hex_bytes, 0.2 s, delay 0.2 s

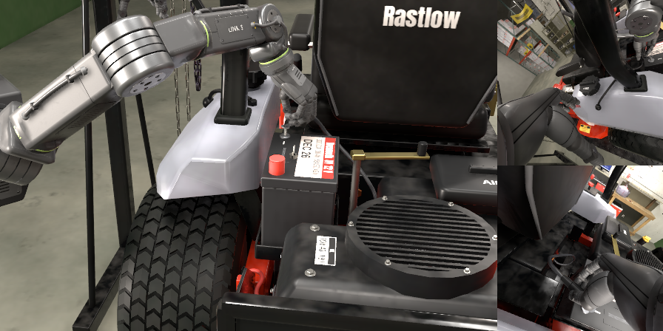R 92 452 1103, -13 96 24, 94 20 -29, 10, tips 15 28 104, 16 52 106, 3 50 104, -10 40 97, -15 29 81. L -212 284 1220, 0 100 0, -81 0 -59, 81, tips 13 10 103, 18 -89 104, 3 -90 105, -11 -90 102, -24 -88 86. Camera 1780, 0 45 89, 100 0 0

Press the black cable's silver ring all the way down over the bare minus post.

7FA8057FB8037FB808FFF800800800800800800800800800800800800800800800800800800800800800000800800800800800800800800800800800800800800800
